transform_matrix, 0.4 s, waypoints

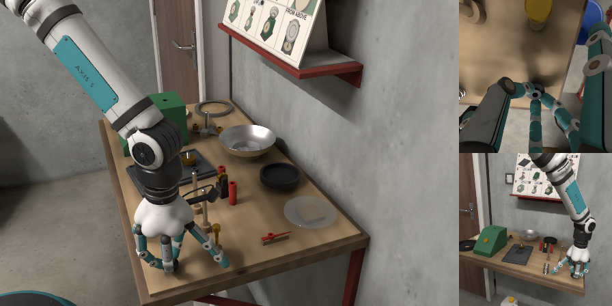R 417 -532 38, 0 0 -100, -87 -50 0, 16, tips 0 -16 146, 103 -33 138, 9 13 147, -9 13 146, -104 -34 137. Base. Camera 205 -1087 604, 46 73 -50, 84 -54 -1
matrix: 0.500 -0.866 -0.004 0.417 -0.866 -0.500 0.001 -0.532 -0.003 0.003 -1.000 0.038; gripper: 0.016; thumb: 0.000 -0.016 0.146; index: 0.103 -0.033 0.138; middle: 0.009 0.013 0.147; ring: -0.009 0.013 0.146; little: -0.104 -0.034 0.137
base: 0.000 0.000 0.000

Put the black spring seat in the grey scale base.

matrix: 0.501 -0.866 0.002 0.445 -0.866 -0.501 -0.007 -0.493 0.008 0.002 -1.000 0.104; gripper: 0.002; thumb: 0.000 -0.007 0.141; index: 0.096 -0.031 0.141; middle: 0.003 0.004 0.141; ring: -0.004 0.005 0.141; little: -0.093 -0.030 0.143
